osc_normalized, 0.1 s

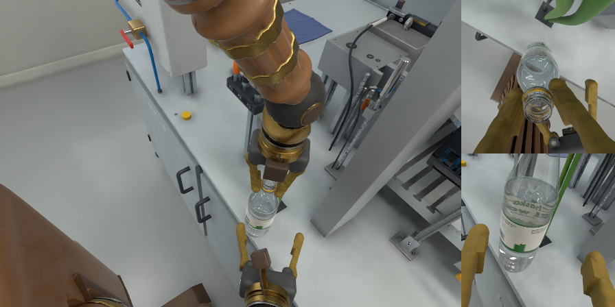R 400 80 116, 63 69 -34, 74 -67 1, 100. L 425 136 211, 0 1 -100, 71 -71 -1, 25. Camera 225 -29 630, 34 50 -80, 84 -53 3

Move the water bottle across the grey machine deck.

[0.035, 0.042, -0.017, 0.008, 0.012, -0.001, -1.00, 0.002, -0.033, -0.011, 0.000, 0.000, 0.000, 0.99]
